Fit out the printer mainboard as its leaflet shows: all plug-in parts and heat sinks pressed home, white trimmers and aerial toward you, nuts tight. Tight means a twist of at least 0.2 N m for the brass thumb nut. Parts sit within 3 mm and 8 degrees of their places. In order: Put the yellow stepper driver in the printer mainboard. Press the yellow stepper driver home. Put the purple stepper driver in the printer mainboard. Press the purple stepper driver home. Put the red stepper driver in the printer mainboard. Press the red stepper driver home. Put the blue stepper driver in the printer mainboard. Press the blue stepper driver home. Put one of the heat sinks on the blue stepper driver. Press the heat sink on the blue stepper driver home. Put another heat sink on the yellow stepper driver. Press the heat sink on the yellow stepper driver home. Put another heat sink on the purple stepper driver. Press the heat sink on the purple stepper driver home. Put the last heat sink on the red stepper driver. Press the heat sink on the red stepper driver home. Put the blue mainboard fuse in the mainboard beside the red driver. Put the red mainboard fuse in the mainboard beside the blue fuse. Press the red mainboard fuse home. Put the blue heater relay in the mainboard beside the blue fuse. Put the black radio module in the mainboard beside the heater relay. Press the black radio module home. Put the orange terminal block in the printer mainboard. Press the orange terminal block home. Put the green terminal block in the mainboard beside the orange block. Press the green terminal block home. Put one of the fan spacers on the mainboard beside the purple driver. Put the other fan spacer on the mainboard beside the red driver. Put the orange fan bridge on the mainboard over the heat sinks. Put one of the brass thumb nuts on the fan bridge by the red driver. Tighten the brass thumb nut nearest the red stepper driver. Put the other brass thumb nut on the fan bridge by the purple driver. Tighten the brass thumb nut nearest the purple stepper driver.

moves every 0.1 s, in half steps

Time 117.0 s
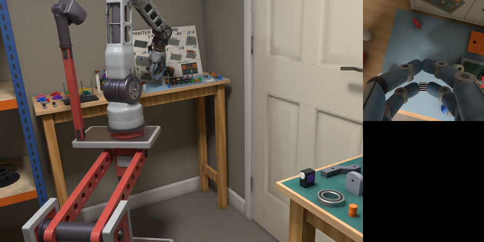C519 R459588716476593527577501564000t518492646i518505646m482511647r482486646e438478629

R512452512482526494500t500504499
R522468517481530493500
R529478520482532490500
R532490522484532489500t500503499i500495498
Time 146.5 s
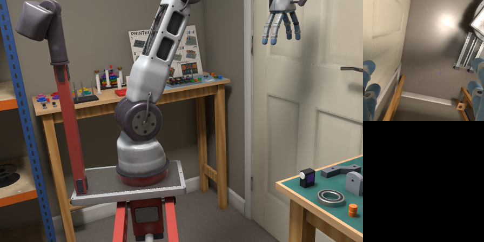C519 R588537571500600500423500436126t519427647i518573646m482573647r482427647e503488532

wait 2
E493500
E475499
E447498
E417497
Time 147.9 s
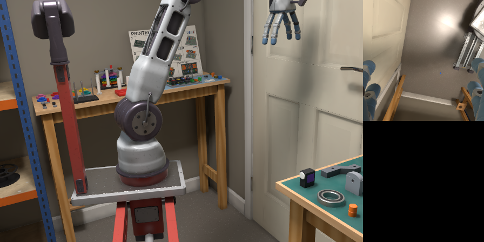C519 R588537571500600500423500436126t519427647i518573646m482573647r482427647e503488532

E401497
E432498
hold
hold
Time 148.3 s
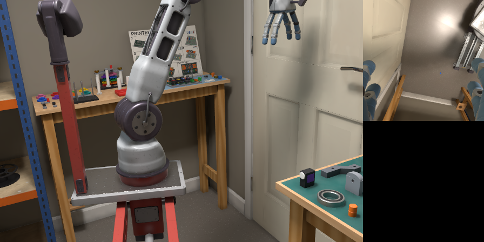C519 R588537571500600500423500436126t519427647i518573646m482573647r482427647e503488532

hold
hold
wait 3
R500502500
R500508500e500508500
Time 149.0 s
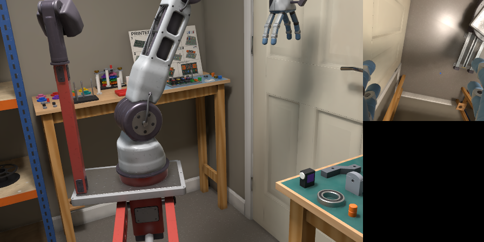C519 R588537571500600500423500436126t519427647i518573646m482573647r482427647e503488532

R500516500e500516500
R500526500e500526502
R500534500e500536502
R500542500e500542502
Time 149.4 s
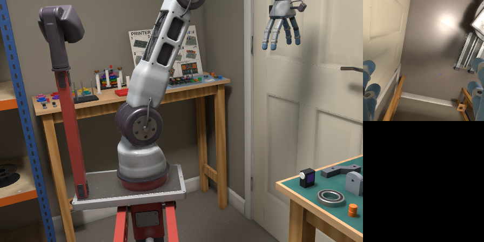C519 R588542571500600500423500436126t519427647i518573646m482573647r482427647e503493532

R500550500e498542500
R500552500e498540500
R500546500e500540500
R500540500e500540500
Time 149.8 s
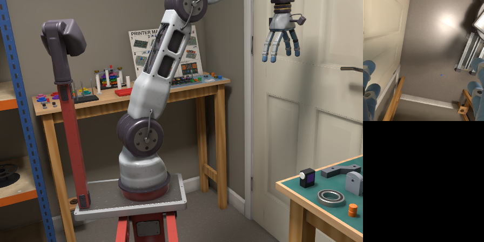C519 R588553571500600500423500436126t519427647i518573646m482573647r482427647e503502532

R500540500e500540498
R500538498e500540498
R500536498e502542498
R500540500e502542498
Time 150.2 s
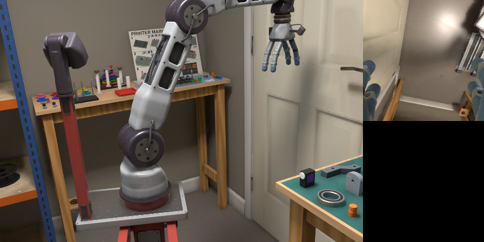C519 R588561571500600500423500436126t519427647i518573646m482573647r482427647e503511532

R500542500e502542498
R500542498e502542496
R500540498e502544496
R500540500e502544496
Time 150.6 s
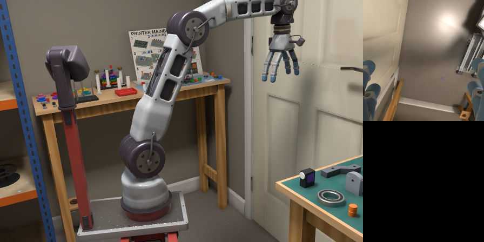C519 R588570571500600500423500436126t519427647i518573646m482573647r482427647e503521531

R500542500e502544496
R500544500e501544494
R500542500e503544494
R500540500e503544494
